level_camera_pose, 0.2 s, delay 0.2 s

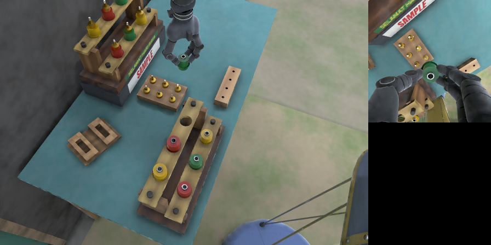R 9 725 693, 1 100 1, 88 -2 48, 28, tips 0 -26 176, 15 25 178, -15 24 177. Base. Camera 944, 2 86 50, 100 -2 0
R502681423501600501588498548028t500500500i500500500m500500500 B500500500

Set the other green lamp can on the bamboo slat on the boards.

R503675398501600501575498567013t500522492i500483494m500483495
